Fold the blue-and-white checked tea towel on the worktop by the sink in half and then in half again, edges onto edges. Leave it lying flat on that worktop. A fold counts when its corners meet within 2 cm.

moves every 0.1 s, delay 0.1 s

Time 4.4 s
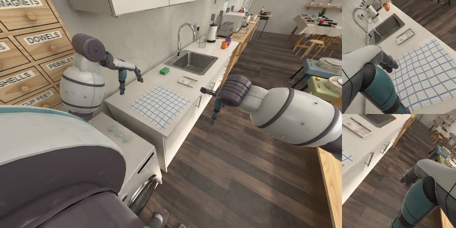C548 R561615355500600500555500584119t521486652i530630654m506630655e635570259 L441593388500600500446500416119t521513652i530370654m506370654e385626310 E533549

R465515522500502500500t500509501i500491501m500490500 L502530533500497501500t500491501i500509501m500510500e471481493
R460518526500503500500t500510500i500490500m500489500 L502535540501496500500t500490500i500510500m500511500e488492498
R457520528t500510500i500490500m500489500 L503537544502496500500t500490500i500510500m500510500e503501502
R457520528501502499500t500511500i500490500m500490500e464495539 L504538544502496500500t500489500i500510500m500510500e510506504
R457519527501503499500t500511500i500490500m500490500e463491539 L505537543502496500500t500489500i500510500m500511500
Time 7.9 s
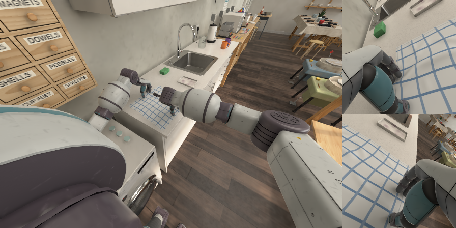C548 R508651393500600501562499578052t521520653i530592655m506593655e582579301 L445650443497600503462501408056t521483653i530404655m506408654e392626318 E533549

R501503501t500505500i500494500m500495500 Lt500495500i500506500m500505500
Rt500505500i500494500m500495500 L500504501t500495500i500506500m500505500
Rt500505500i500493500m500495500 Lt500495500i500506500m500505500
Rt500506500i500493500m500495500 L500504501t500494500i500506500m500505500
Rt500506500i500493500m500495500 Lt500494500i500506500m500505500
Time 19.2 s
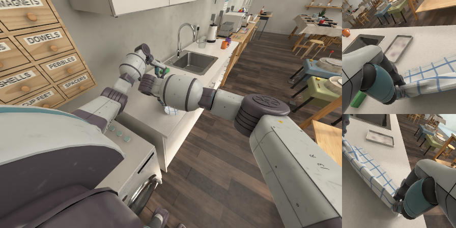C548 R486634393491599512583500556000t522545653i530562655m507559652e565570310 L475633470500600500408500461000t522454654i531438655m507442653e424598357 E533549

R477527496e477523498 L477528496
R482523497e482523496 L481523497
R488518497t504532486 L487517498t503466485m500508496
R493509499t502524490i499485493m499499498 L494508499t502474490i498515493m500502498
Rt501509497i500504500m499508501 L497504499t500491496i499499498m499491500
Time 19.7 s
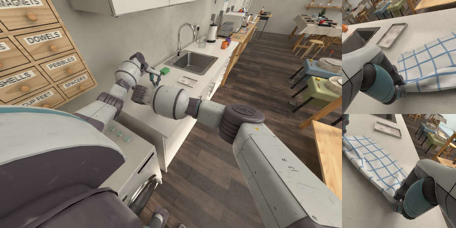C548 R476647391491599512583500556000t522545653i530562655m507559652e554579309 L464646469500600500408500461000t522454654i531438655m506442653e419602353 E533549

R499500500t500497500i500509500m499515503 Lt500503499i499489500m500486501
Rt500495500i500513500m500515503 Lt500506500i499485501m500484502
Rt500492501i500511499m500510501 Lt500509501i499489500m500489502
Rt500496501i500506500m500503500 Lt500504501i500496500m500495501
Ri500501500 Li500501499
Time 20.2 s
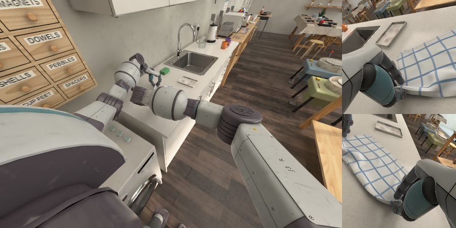C548 R475648391491599513583500556012t521542653i530574654m506575654e553579309 L463647469500600500408500461013t522458653i529424655m506425654e419602353 E533549

Rt500498500i500501500m500502500 Lt500501500i501500500m500499500
R498500500t500497500i500502500m500503500 L499500499t500503500i500497500m500497500
R496500499t500499500i500501500m500501500 L496500499t500502500i500499500m500499500
R492500498t500497500i500503500m500503500 L492500499t500504500i500496500m500496500
R489500498t500497500i500503500 L489500499
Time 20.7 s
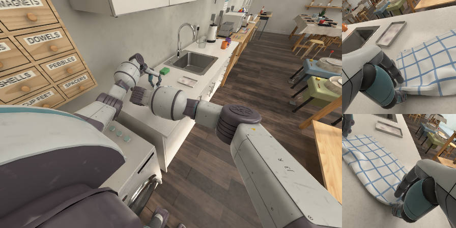C548 R474648391491599513583500556019t521539653i530577654m506578654e553579309 L462647468500600500408500461019t521462653i530422655m506422654e418602353 E533549

R486499498 L486499498
R485499498 L484499497
R486496498 L485496498
R487492497t500499500i500501500m500502500 L488492498t500502500i500499500m500499500
R492483498t500495500i500505500m500505500 L492482499t500505500i500496500m500495500
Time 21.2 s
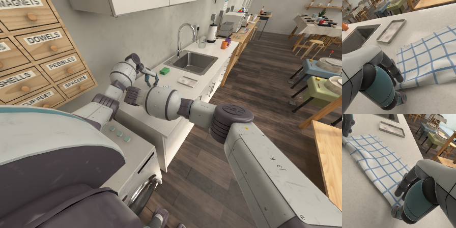C548 R467647390491599513583500556024t521536653i530580654m506580654e547579310 L455646467500600500408500461025t521464653i530419655m506419654e414602352 E533549

R496477500500499500500t500499500i500501500m500501500 L495477499t500501500i500499500m500499500
R502481503500496500500t500496500i500503500m500503500e507491502 L501481497500498500500t500503500i500497500m500497500
R507490506500491499500t500495500i500505500m500505500e514494501 L507490494500496500500t500506500i500494500m500495500
R513496510500487499500t500491500i500509500m500509500 L512497492499495500500t500509500i500491500m500491500
R515494514500484499500t500489500i500511500m500511500 L514496492500493499500t500511500i500489500m500489500
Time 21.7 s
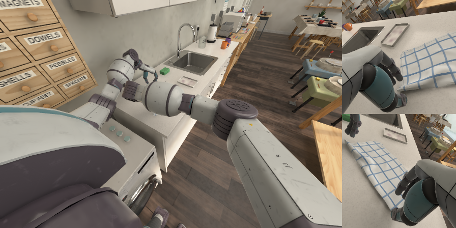C548 R467639391491599512578499563036t521530653i530586654m506586654e549575311 L455638465500600500409500458036t521470653i530413655m506413654e411601351 E533549

R516494515500482499500t500488500i500511500m500511500e527497496 L515495491500492499500t500511500i500489500m500489500
R516495514500481499500t500488500i500511500m500511500e527507493 L514497487499492499500t500512500i500489500m500489500
R516495515500481499500i500508500m500508500e527505493 L514496487499492499500i500492500m500492500
R516496516500481499500 L513496488500491499500
R516497517501481499500 L512497488500491499500
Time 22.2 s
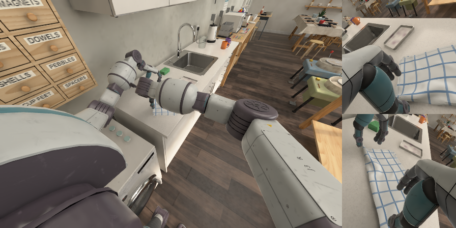C548 R475636399491599508554498584068t521514654i530602654m506602654e561574310 L462636460501600499416501445068t521486653i530398655m506398655e408607346 E533549

R516497518501482500500 L511498487500491499500
R515496519500482500500 L512498486500490499500
R516498520500481500500 L511498486499489499500
R516499522500481499500 L510499486499489498500
R517500524500481499500 L509500485499488498500
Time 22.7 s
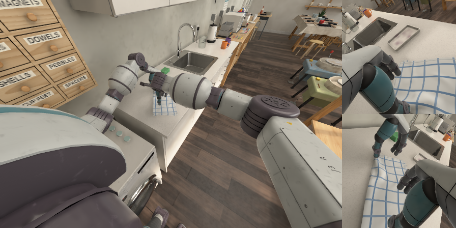C548 R483635408491599505524497597069t521513654i530603654m506603654e571569308 L468634453503600499428502431069t521487653i530397655m506397654e405614340 E533549

R514501525500481500500 L508502482500487499500
R515502526501481500500 L505503480500486499500
R515503529501482500500 L502505475499485499500
R514505531501482499500 L498506471499484498500e493521474
R510507531501483500500 L495509469499484499500e493522470
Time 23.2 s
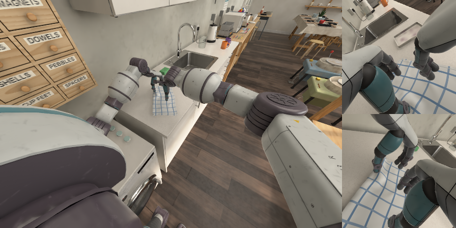C548 R490636421492600502491497600069t521513654i530603654m506603654e573566308 L471635443506600500447503415070t521487653i530397655m506397654e402621331 E533549

R508509530501485500500 L493511469499485499500
R506507525501490500500 L492508475500488499500
R503507518500493500500 L493508481499491499500
R501506510 L495505489
hold
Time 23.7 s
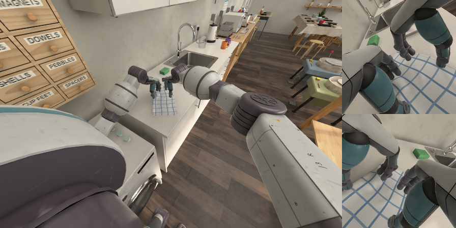C548 R494639433492600500471498596069t521513654i530603654m506603654e563568310 L467640430509600501467503406070t521487653i530397655m506397654e399631317 E533549

R501501501 L500500500500500501500
hold
hold
R499501500 L500501501
R500508500501501500500 L501508502500501500500
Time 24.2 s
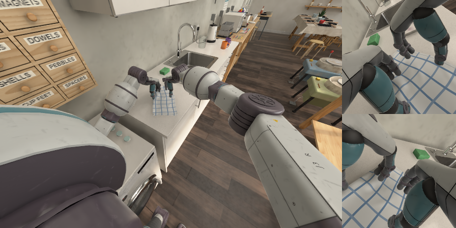C548 R494640434492600500471497596069t521513654i530603654m506603654e562569310 L467640430508600501467503405070t521487653i530397655m506397654e398631316 E533549

R501516499501503500500 L502516504500502500500
R503519499500503500500 L503519504499503500500
R502515500500503499500 L502516503
R501510500 L501512502500501500500
R500506499500501500500 L500509501
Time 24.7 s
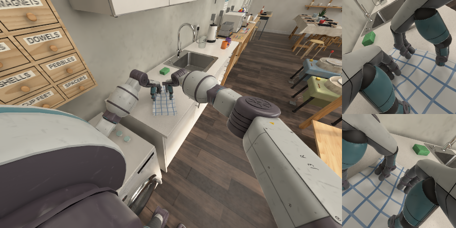C548 R495647433493600501475497597069t521513654i530603654m506603654e561571310 L468647431508600499464502407070t521487653i530397655m506397654e399632315 E533549

R501504499 L500506501
R500503500 L501505500
R500504500 L501504500
R499503500t501504500i500498500m500498500 L500503500t500496500i500502500m500502500
R499502500t501507500i500495500m500495500 L500503500t500492500i500505500m500505500
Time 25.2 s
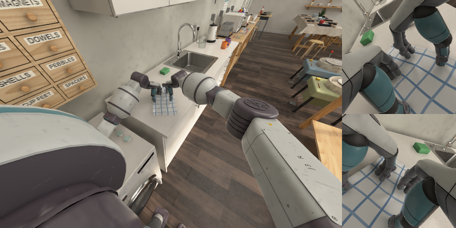C548 R495649433493600501476497597069t521513653i530603654m506603654e561573310 L468650432508600500464502407070t521487653i530397655m506397654e399632314 E533549

Ri500495500 L501504499t500493500
Rt500505500i500495500m500495500 L501504500i500505500m500505500
Rt500503500i500495500m500495500 Lt501496500i500505500m500505500
Rt500503500i500495500m500495500 L500503501t501496500i500505500m500505500
Rt500503500i500495500m500495500 Li500505500m500505500
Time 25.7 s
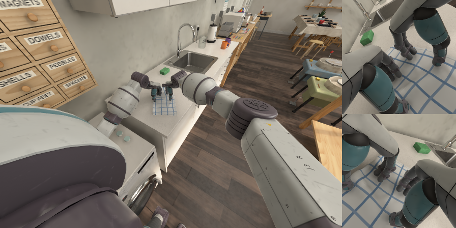C548 R495649433493600501476497597054t522521654i530595654m506595654e560573310 L468650432508600500464502407057t521482653i530404655m506403654e400632315 E533549

Rt500504500i500495500m500495500 Lt500496500i500505500m500505500
Rt500504500i500496500m500495500 Lt500496500i500505500m500505500
Rt500504500i500496500m500495500 Lt500495500i500505500m500505500
Rt499505500i500496500m500495500 Lt500495500i500505500m500505500
Rt499505500i500496500m500495500 L500504500t500495500i500505500m500505500
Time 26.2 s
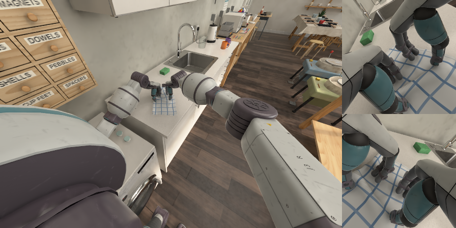C548 R495649433493600501475497597041t522526654i530588654m506588654e560573310 L468650432508600499464502407046t521478653i530412655m506411654e400632315 E533549

Rt500505500i500496500m500495500 Lt500495500i500505500m500505500
Rt500505500i500496500m500495500 L500503500t500495500i500505500m500504500
Rt500505499i500496500m500495500 Lt500494500i500505500m500504500
Rt500505499i500496500m500495500 Lt500494500i500505500m500504500
Rt500505500i500496500m500495500 Lt500494500i500505500m500504500
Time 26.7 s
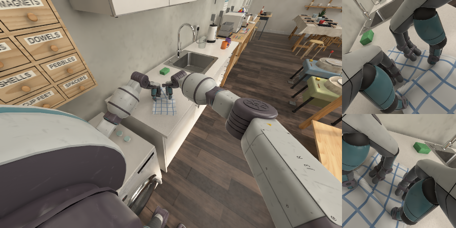C548 R495649433493600501475497597027t521534653i530582654m506580654e560573310 L468650432508600499464502407034t521473654i530420655m506418654e400632315 E533549

Ri500496500m500495500 Lt500494500i500505500m500504500
Rt500503500i500496500m500495500 Lt500494500i500506500m500504500
Rt500504500i500496500m500495500 Lt500493500i500506500m500504500
Rt500505500i500495500m500495500 Lt500493500i500506500m500504501
Ri500495500m500495500 Lt500493499i500506499m500504500
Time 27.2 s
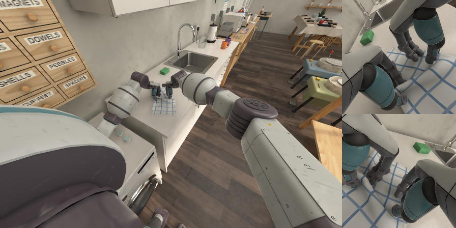C548 R495649433493600501475497597014t522540653i530576654m506572655e560573310 L468650432508600499464502407019t521465654i530428655m506424654e400632315 E533549

Rt500505500i500495500m500495500 L500504500t500493500i500506500m500505500
Rt500505500i500495500m500495500 Lt500494500i500505500m500505500
Rt500505500i500495500m500496500 Lt500495500i500505500m500505500
Rt500505500i500495500 Lt500494500i500506499m500505500
R499502501t499505500i500495500 Lt500493499m500505500
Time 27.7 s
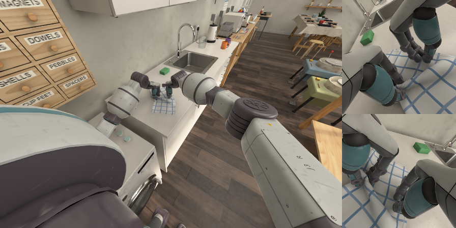C548 R495649433493600501475497597000t522547653i530568655m506565655e560573310 L468650432508600500464503407004t521457654i530436655m506431654e400633315 E533549

R499504501t500503499i500498499m500499499 Lt500495499m500505500
Rt501513496i500491497m500496498 Lt500498499m500505500
R500503501t503523490i499484493m501493496 Lm500505500
R501503501t503526489i499482492m501492496 Lt501490498i499507498m500501499
R500504500t502518493i500487495m500496498 L500503500t502477493i499514494m500504497
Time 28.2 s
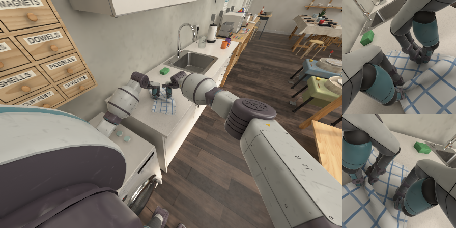C548 R494650434493600501475497597000t521553652i529565654m506561653e560573310 L468650432508600500464503407000t521458654i530437655m506437655e399633315 E533549

R500504500t502509496i501492497m500499500 L500504500t504466487i498522490m501507495
R500503501t501502499i501497499m499501501 Lt504464485i498525489m501509495
R500504501t501504498i500496498m500498500
R500505501t502517493i499488495m500494498 Lm500509495
Rt504528487i498481491m501491496
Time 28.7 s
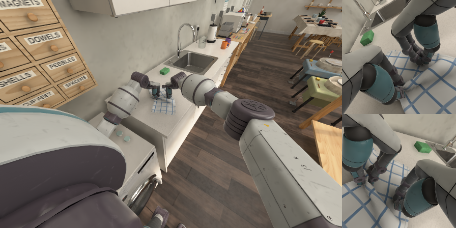C548 R494651434493600502475497597000t521552652i530565654m506560653e559574310 L468650432508600500464503407000t521456654i531438655m506437654e400633315 E533549

R500504500t504529487i498480491
Lt504464485
hold
L501504500
R499503501
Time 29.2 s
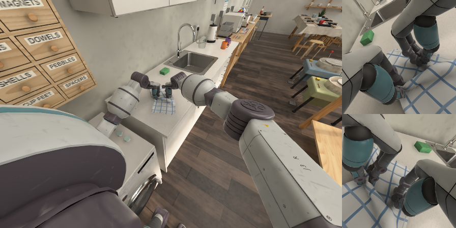C548 R494651434493600502475497597000t522555651i534562654m506558652e559574310 L468650432508600500464502407000t521455654i530438655m506438653e400633315 E533549

Ri494483492
R499503500 L502504501
hold
R499504500i492488494 L502503500
hold
